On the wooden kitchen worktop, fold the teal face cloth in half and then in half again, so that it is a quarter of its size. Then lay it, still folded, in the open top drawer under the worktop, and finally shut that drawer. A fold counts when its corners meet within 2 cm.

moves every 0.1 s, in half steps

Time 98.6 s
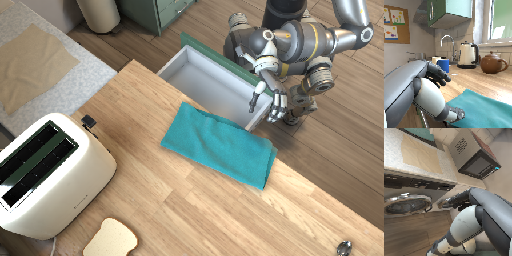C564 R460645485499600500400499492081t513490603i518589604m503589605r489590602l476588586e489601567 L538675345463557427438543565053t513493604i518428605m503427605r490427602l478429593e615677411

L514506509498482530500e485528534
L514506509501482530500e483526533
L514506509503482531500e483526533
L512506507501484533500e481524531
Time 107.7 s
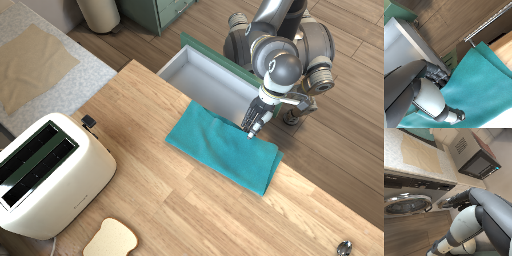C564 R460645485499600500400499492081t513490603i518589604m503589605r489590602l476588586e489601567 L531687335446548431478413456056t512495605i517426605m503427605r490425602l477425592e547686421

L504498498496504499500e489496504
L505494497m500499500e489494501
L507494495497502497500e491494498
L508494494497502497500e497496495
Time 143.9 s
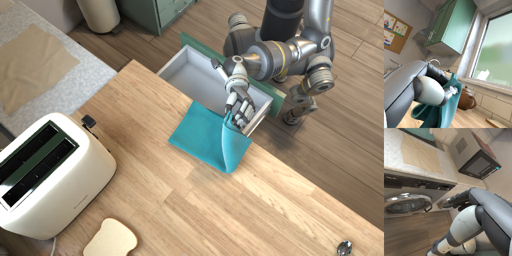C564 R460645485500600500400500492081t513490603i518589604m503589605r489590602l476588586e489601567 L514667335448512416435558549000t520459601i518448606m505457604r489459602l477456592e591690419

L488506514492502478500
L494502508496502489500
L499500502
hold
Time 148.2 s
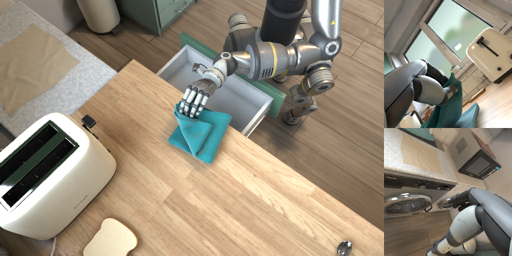C564 R460645485500600500400500492081t513490603i518589604m503589605r489590602l476588586e489601567 L487683352453545424527589536000t522458601i518448606m505461601r489459602l477457592e593682406

L510510529504498501500
L510510529504498501500
L506504518504498501500
L502502507
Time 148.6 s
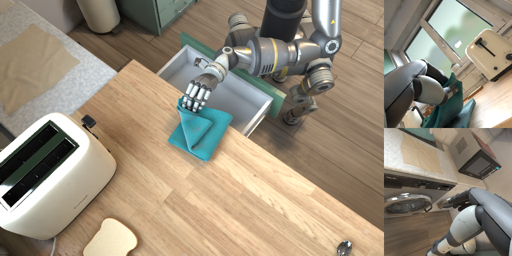C564 R460645485500600500400500492081t513490603i518589604m503589605r489590602l476588586e489601567 L489684357454547425526588539000t522458601i518448606m505461601r489459602l477457592e594684409

hold
hold
L500500497503506497500t497471479i498528487m499503499
L501498496505512494500t496475484i499525489m499502499
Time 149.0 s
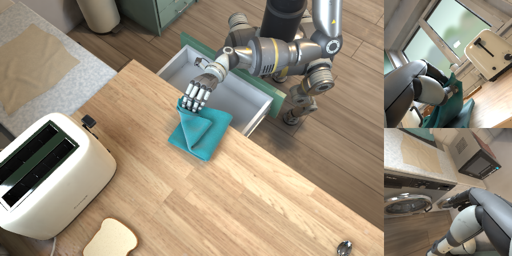C564 R460645485500600500400500492081t513490603i518589604m503589605r489590602l476588586e489601567 L489684357452549427528587540000t522458601i518448606m504461602r489459602l477457592e595684409

L502498494506516492500t495478487i499523491m499501500
L501500496506518492500t495480489i499522492m500499500e524470465
L500500494506520492500t495482490i501521492
L499498492505520491500t495483491m500499501r500501500
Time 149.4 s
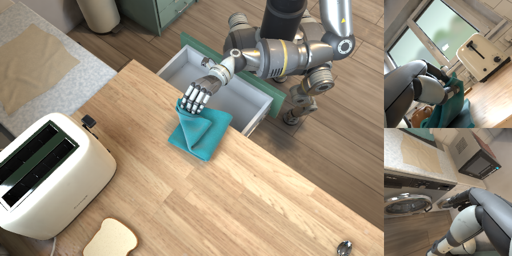C564 R460645485500600500400500492081t513490603i518589604m503589605r489590602l476588586e489601567 L489684356446555436538584539000t526459602i523449607m504460602r489459602l477457592e600678402

L499498492506520490500i496519493l500501500
L501498493506520490500t489483492i492517493
L501498493505522491500
L498500493505524491500t492484492
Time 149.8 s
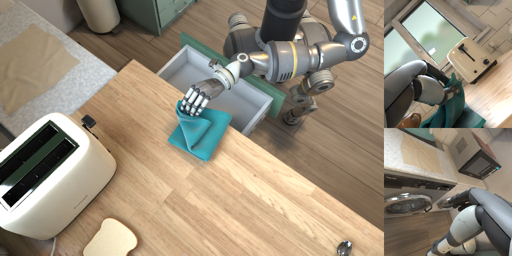C564 R460645485500600500400499492081t513490603i518589604m503589605r489590602l476588586e489601567 L488684354441561447550579535000t522459602i518448607m503460602r489460602l477458592e604670395

L499500492505524491500
L499500492504524493500m500499500
L499500492504524493500t493485493i499518494
L498498490501526493500
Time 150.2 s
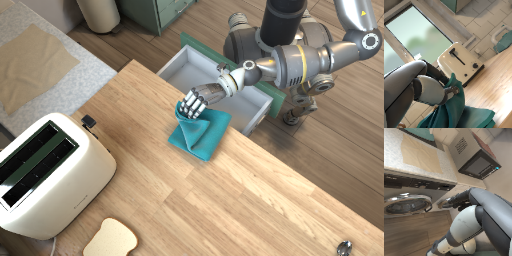C564 R460645485500600500400500492081t513490603i518589604m503589605r489590602l476588586e489601567 L488684353437565458559575529000t522459602i518448607m504461602r489460602l477458592e607662389

L498498490501526493500
L499500492501526493500
L499500492502524494500
L499500492501524496500
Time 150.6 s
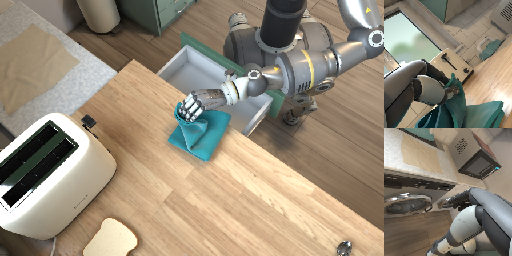C564 R460645485500600500400499492081t513490603i518589604m503589605r489590602l476588586e489601567 L487684352433569473568572516000t523460603i518448607m504461602r489460602l477458592e607657386

L498500490500526494500
L496500492500526494500
L496500492501524496500
L496500492500522497500e484506497
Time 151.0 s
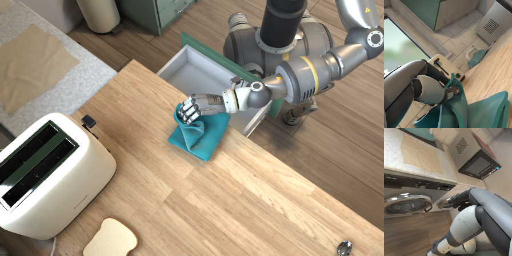C564 R460645485500600500400499492081t513490603i518589604m503589605r489590602l476588586e489601567 L487685350431571485572570503000t523460603i518449607m504461602r489460602l477458592e605656385

L496500492498522496500e481508497
L496500492498522496500e478506495
L496500492500522497500e477502494
L497500495500520500500e477500494
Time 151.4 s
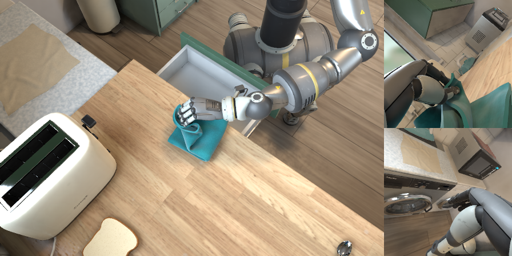C564 R460645485499600500400499492081t513490603i518589604m503589605r489590602l476588586e489601567 L486685349431573496573568491000t523460603i518449607m504461602r489460602l477458592e601658384

L497500495498518499500e478498492
L497500495498516499500
L498502496500510500500
L498500499500504500500
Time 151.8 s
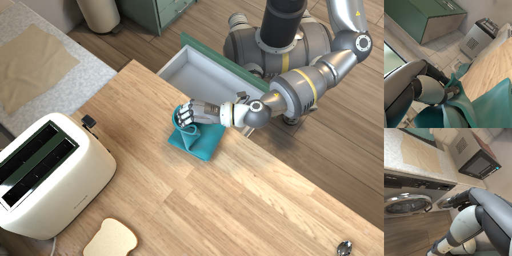C564 R460645485500600500400500492081t513490603i518589604m503589605r489590602l476588586e489601567 L486685348431573502572568484000t523460603i518449607m504461602r489460602l477458592e597658383

hold
hold
hold
L498500499497508500500
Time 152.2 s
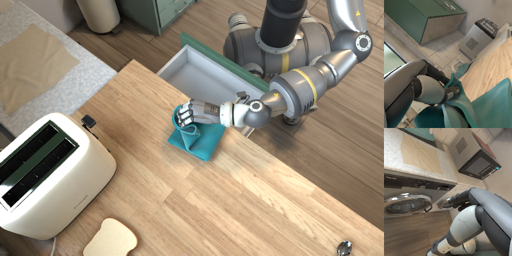C564 R460645485500600500400499492081t513490603i518589604m503589605r489590602l476588586e489601567 L485685349432573502572568483000t523460603i518449607m504461602r489460602l477458592e597657382

L500498497492516501500
L498498496489520501500
L495500496486522501500
L494500498485524503500
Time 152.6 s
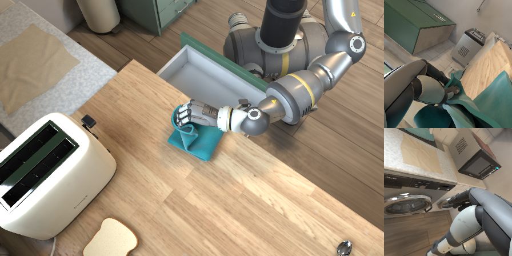C564 R460645485499600500400499492081t513490603i518589604m503589605r489590602l476588586e489601567 L485684348431572506567566466000t523459603i518449607m504461602r489460602l477458592e592657381

L495500496485524503500
L495500496485526503500
L495500496485526503500
L495500496485526503500
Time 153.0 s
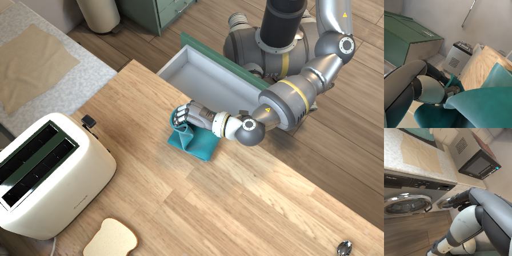C564 R460645485499600500400499492081t513490603i518589604m503589605r489590602l476588586e489601567 L484684347431572510557563447000t523459603i518449607m504461602r489460602l477458592e584655379

L495498496486526504500
L497498497486524504500
L496500499487522503500
L496500499487520503500
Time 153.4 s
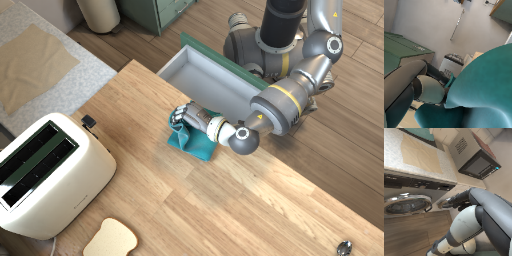C564 R460645485499600500400499492081t513490603i518589604m503589605r489590602l476588586e489601567 L483684347431571516545558432000t524459603i518449607m504461602r489460602l477458592e575653377

L497500500489518504500
L498500499493510502500
hold
L500500500
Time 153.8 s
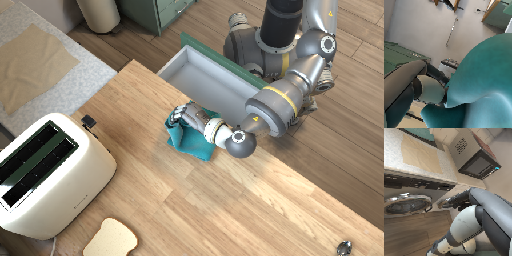C564 R460645485499600500400499492081t513490603i518589604m503589605r489590602l476588586e489601567 L483684347431571517540556427000t524459603i518449607m504461602r489460602l477458592e571652377

hold
hold
hold
hold
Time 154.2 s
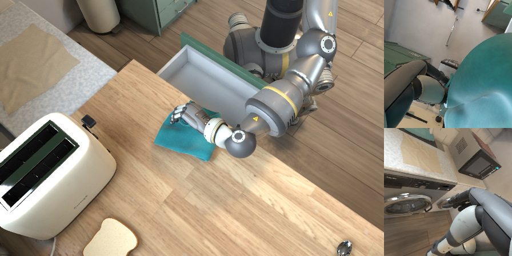C564 R460645485500600500400499492081t513490603i518589604m503589605r489590602l476588586e489601567 L483684347431571517540556427000t524459603i518449607m504461602r489460602l477458592e571652377

hold
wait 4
L502498501503494500500
L503496503504486498500
L505494504506482500500
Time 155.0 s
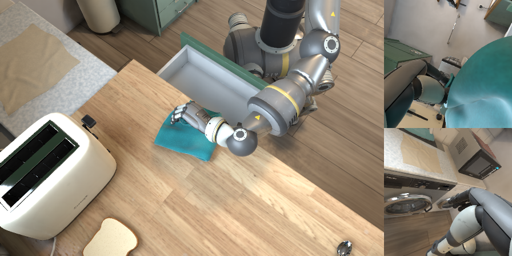C564 R460645485500600500400500492081t513490603i518589604m503589605r489590602l476588586e489601567 L483684347431571516542557429000t524459603i518449607m504461602r489460602l477458592e574652377

L505494504504480501500
L505496504504480501500
L505496504504478501500
L505496504506478500500
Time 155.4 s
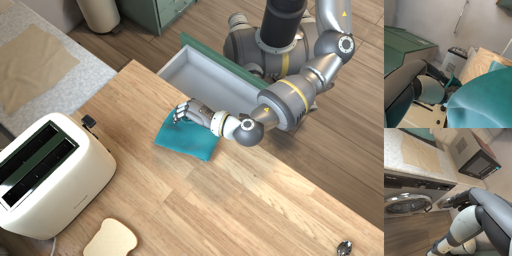C564 R460645485500600500400500492081t513490603i518589604m503589605r489590602l476588586e489601567 L484683348429570506553559440000t524459603i518449607m504461602r489460602l477458592e584654378

L503496505507478501500
L503498505506476502500
L506498505506476502500
L506496505506476502500
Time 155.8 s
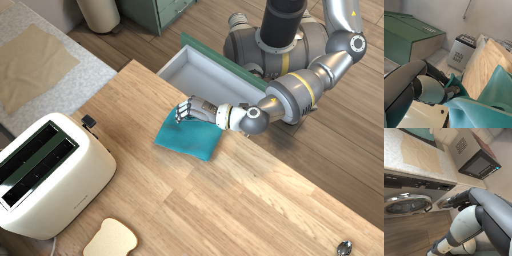C564 R460645485500600500400500492081t513490603i518589604m503589605r489590602l476588586e489601567 L485682348428570497562562453000t523459603i518448607m504460602r489460602l477458592e593656380

L506498505506474502500
L506498508505474504500
L506498508505474504500
L506498508505474504500
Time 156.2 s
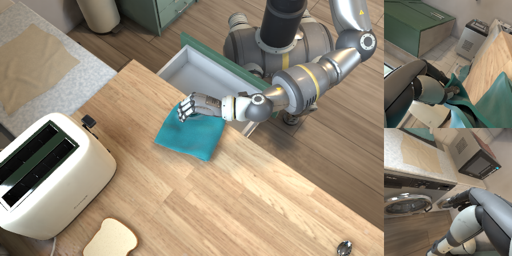C564 R460645485500600500400500492081t513490603i518589604m503589605r489590602l476588586e489601567 L486681349429569486569565468000t523459603i518448607m504460602r489460602l477458592e600657383

L506498508506474505500
L505498509506474505500
L505500509505474504500
L506500508503474505500
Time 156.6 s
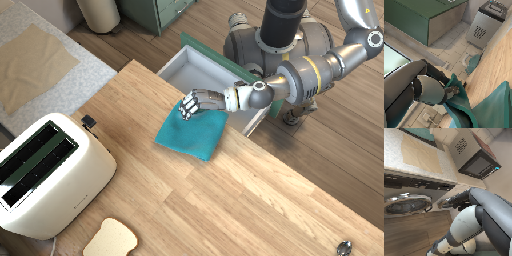C564 R460645485500600500400500492081t513490603i518589604m503589605r489590602l476588586e489601567 L487681351430567477571568482000t523459603i518448607m503460602r489460602l477458592e606657385

L506502508503474505500
L505502509503474505500
L505502509503474505500
L505502509503474505500e508494499
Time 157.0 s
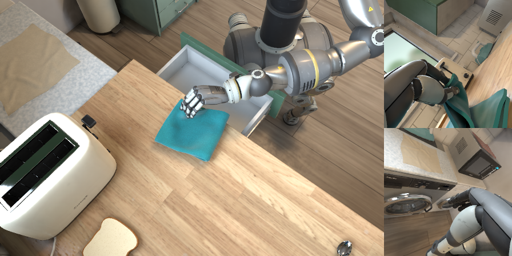C564 R460645485500600500400500492081t513490603i518589604m503589605r489590602l476588586e489601567 L489681352433565463570572500000t522459603i518448607m503460602r489460602l477458592e609657387

L507502511502474507500e504498501
L505502509500476506500e502506507
L505500509500476506500e499516510
L505502509499476507500e497522513
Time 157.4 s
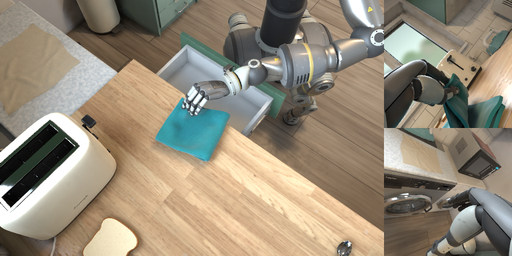C564 R460645485499600500400499492081t513490603i518589604m503589605r489590602l476588586e489601567 L490681354438563452565575513000t522460603i518448607m503459603r489460602l477458592e610658388

L504504508499478507500
L504500508499478507500
L508502509500478506500
L505502509499480507500
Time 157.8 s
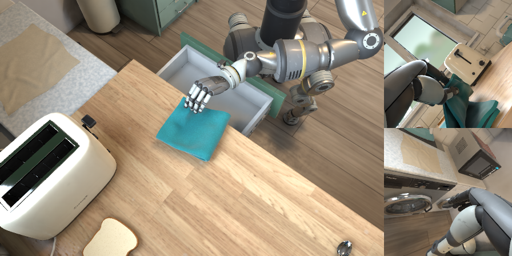C564 R460645485499600500400499492081t513490603i518589604m503589605r489590602l476588586e489601567 L492682355444559442558578523000t521460603i518448607m503459603r489460602l477458592e608664392

L504504508499482507500
L504504508498482506500
L504502508498482506500
L504504508498484506500e488526521
